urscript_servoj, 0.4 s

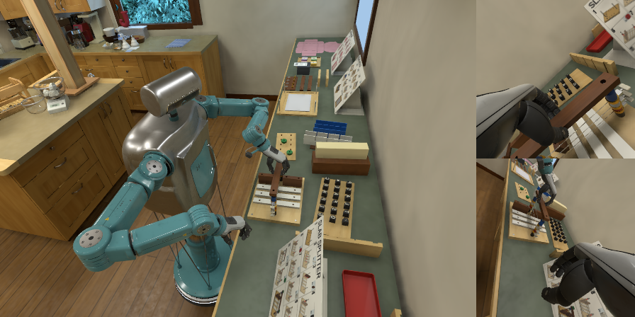R joints 63 95 -59 132 96 -50 -9, 358 -309 1074, 0 0 -100, 71 70 0, 33, tips 15 23 124, 22 70 125, 4 71 125. L joints 78 33 -80 125 40 -96 84, 447 88 1041, 3 -1 -100, -100 2 -3, 24, tips 15 -26 124, 20 -65 125, 4 -65 125. Torso joints 370. Base. Camera 582 -832 1893, -25 73 -63, 96 25 -9
servoj([1.0930, 1.6517, -1.0373, 2.3047, 1.6766, -0.8788, -0.1501]) # right
rq_move(168) # right
set_thumb([0.015, 0.023, 0.124]) # right
set_index([0.022, 0.070, 0.125]) # right
set_middle([0.004, 0.071, 0.125]) # right
servoj([1.3572, 0.5783, -1.3955, 2.1840, 0.6895, -1.6713, 1.4666]) # left
rq_move(192) # left
set_thumb([0.015, -0.026, 0.124]) # left
set_index([0.020, -0.065, 0.125]) # left
set_middle([0.004, -0.065, 0.125]) # left
set_torso([0.370])
set_base([0.000, 0.000, 0.0000])

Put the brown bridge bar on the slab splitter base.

rq_move(169) # right
set_index([0.022, 0.070, 0.126]) # right
servoj([1.3465, 0.5905, -1.3917, 2.1858, 0.6852, -1.6505, 1.4681]) # left
rq_move(231) # left
set_thumb([0.015, -0.053, 0.115]) # left
set_index([0.020, -0.049, 0.119]) # left
set_middle([0.005, -0.053, 0.120]) # left
